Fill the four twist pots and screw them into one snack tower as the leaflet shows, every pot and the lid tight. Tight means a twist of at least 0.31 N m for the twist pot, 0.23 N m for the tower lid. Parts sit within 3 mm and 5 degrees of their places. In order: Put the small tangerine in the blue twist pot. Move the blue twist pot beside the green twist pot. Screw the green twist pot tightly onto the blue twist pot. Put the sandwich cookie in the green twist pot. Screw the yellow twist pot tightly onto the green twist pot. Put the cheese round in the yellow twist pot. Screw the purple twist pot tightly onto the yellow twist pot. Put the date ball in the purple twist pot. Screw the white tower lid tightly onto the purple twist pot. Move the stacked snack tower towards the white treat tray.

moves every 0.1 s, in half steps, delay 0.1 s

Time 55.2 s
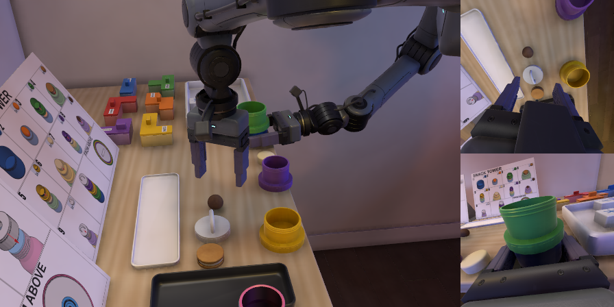C530 R509635507402508481481499598081e635603560 L495615421499600499593501464069e524517358

L489520457500472500500
L491528453500474500500
L491534453500474500500
L492536454498472501497
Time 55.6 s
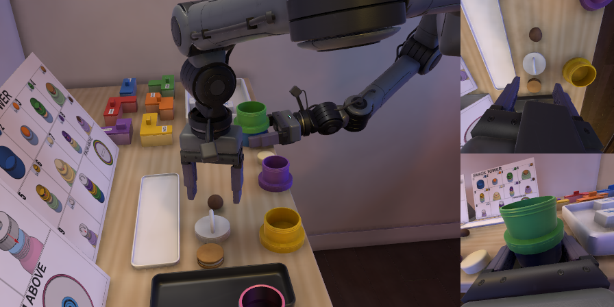C530 R509635507402508481481499598081e635603560 L492619411499600499599501485069e528521352

L493534456498474501507
L494530463500480500500
L496524471500484500500
L497516481500488500500
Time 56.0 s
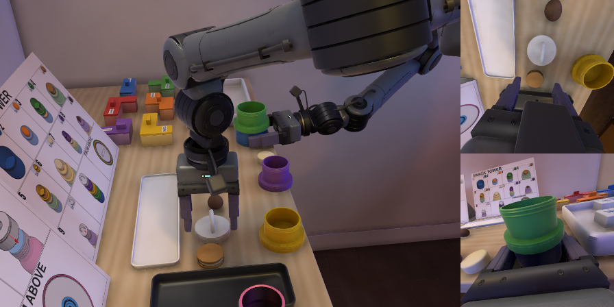C530 R509635507402508481481499598081e635603560 L491627400499600499600501506066e532525347

hold
hold
hold
L500500500
